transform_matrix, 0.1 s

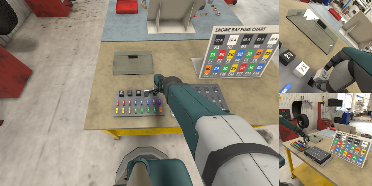R 46 545 77, 0 0 -100, 0 100 0, 12, tips 15 27 124, 16 65 125, 6 44 69. Base. Head 88 62. Camera -58 238 613, 2 47 -88, 100 -4 0
matrix: -1.000 0.005 -0.002 0.046 0.005 1.000 -0.001 0.545 0.002 -0.001 -1.000 0.077; gripper: 0.012; thumb: 0.015 0.027 0.124; index: 0.016 0.065 0.125; middle: 0.006 0.044 0.069
base: 0.000 0.000 0.000
head: 1.536 1.082

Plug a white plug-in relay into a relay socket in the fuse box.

matrix: -1.000 0.004 -0.003 0.046 0.004 1.000 -0.003 0.550 0.003 -0.003 -1.000 0.109; gripper: 0.000; thumb: 0.016 0.039 0.121; index: 0.017 0.055 0.122; middle: 0.006 0.044 0.066
